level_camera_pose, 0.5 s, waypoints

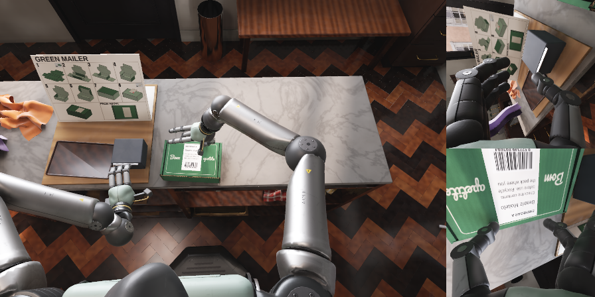R -106 981 456, -36 93 6, -93 -36 2, 70, tips 0 -44 145, 23 103 129, 0 44 147, -23 103 129. L -337 896 292, -21 43 88, 9 90 -42, 34, tips 0 27 145, 23 -25 146, 0 -25 147, -23 -25 146. Base. Camera 1940, 1 92 40, 100 -1 0
R473745364464593506407464502070t500500500i500500500m500500500r500500500 L416724323479543588509590458034t500500500i500500500m500500500r500500500 B500500500

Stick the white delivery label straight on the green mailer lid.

R480734361463593505407463503075t500496500i500500501
